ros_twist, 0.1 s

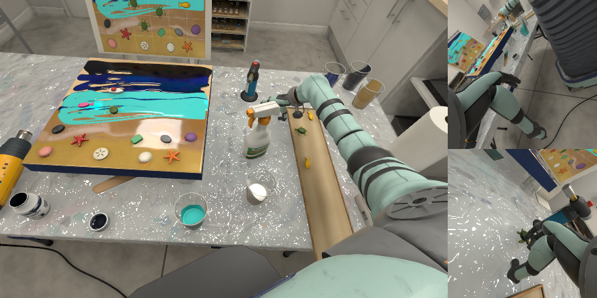R 539 -457 14, 0 0 -100, 89 45 0, 32, tips 13 9 91, 13 70 91, 5 36 62. L 271 518 101, -7 -3 -100, -41 91 0, 81, tips 13 16 100, 18 -95 101, 3 -95 102. Base. Head -25 50. Camera 118 -32 610, 49 -27 -83, -42 -91 5

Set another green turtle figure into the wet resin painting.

right_twist: {linear: {x: 0.011, y: 0.003, z: 0.003}, angular: {x: 0.00, y: 0.00, z: -0.09}}
right_gripper: {position: 0.030}
right_thumb: {thumb_x: 0.000, thumb_y: 0.025, thumb_z: -0.005}
right_index: {index_x: 0.000, index_y: -0.030, index_z: -0.002}
right_middle: {middle_x: 0.000, middle_y: 0.000, middle_z: 0.000}
left_twist: {linear: {x: 0.000, y: 0.000, z: 0.000}, angular: {x: 0.00, y: 0.00, z: 0.00}}
left_gripper: {position: 0.081}
left_thumb: {thumb_x: 0.000, thumb_y: 0.000, thumb_z: 0.000}
left_index: {index_x: 0.000, index_y: 0.000, index_z: 0.000}
left_middle: {middle_x: 0.000, middle_y: 0.000, middle_z: 0.000}
cmd_vel: {linear: {x: 0.000, y: 0.000}, angular: {z: 0.00}}
head: {pan: 0.00, tilt: 0.00}
